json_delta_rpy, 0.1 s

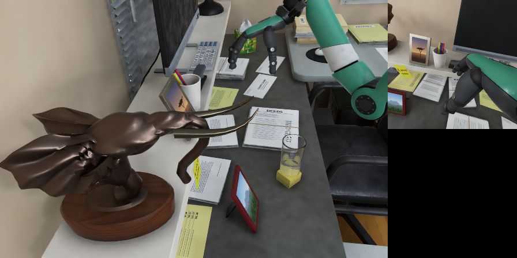R 351 481 385, -36 11 -93, 17 98 5, 110, tips 22 -7 153, 30 123 155, 6 123 155. Camera -570 486 844, 77 18 -61, 16 -98 -8

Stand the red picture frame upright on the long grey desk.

{"done": true}
